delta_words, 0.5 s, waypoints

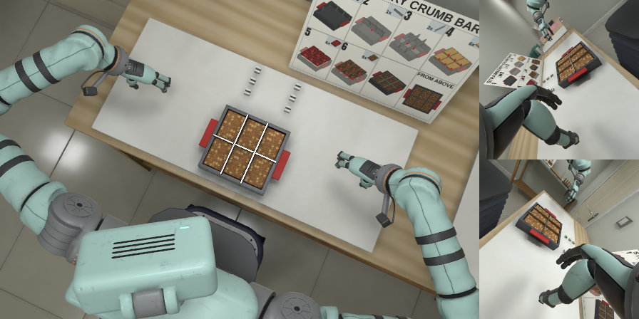R 263 973 142, 0 100 1, -73 0 69, 57, tips 13 5 105, 18 74 105, 3 74 105. L -221 977 359, 0 100 0, -100 0 7, 57, tips 13 -4 104, 17 -74 105, 3 -74 105. Base. Camera 1112, 0 98 18, 100 0 0

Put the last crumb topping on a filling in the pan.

R right 8 down 3 near 4 cw 1 open 1t500500500i500500500m500500500 L away 1 open 1t500500500i500500500 B500500500
